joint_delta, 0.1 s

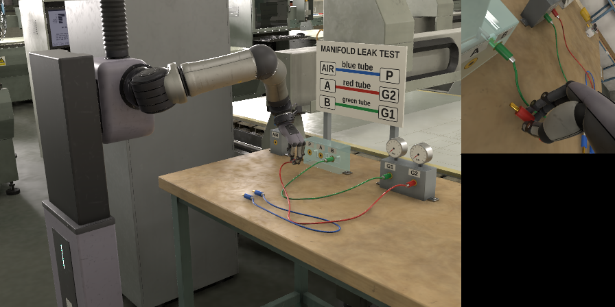R joints 106 27 48 83 93 82 -31, 531 -176 51, 3 15 -99, -13 -98 -15, 7, tips 12 27 105, 20 47 106, 4 46 105, -8 36 47. Torso joints 778. Base. Camera -589 -1391 569, 56 78 -29, 80 -59 -4

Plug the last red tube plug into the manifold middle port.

R493492502478501498488493t503521492i498489495m500492495r500500500 B500500500
